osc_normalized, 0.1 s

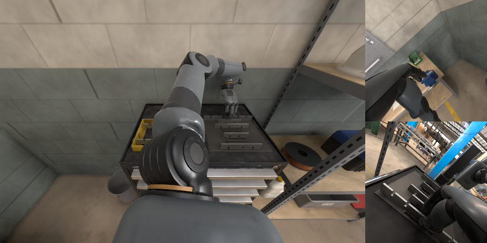R -152 -662 40, -1 10 -99, -15 98 10, 10, tips 16 33 124, 25 60 125, 6 60 125, -13 40 67. L 498 -41 337, 0 0 -100, -100 0 0, 96, tips 17 13 122, 29 -106 123, 6 -107 125, -18 -107 121. Head -85 39. Camera 58 -86 437, 7 -77 -63, -100 -9 0

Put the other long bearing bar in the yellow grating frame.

[-0.001, -0.002, -0.011, 0.000, 0.000, 0.000, 0.78, 0.000, 0.000, 0.000, 0.000, 0.000, 0.000, 0.000, 0.000, 0.000, 0.000, 0.000, 0.000, 0.000, 0.000, 0.000, 0.000, 0.000, 0.000, -1.00, 0.000, 0.000, 0.000, 0.000, 0.000, 0.000, 0.000, 0.000, 0.000, 0.000, 0.000, 0.000, 0.000, 0.000]
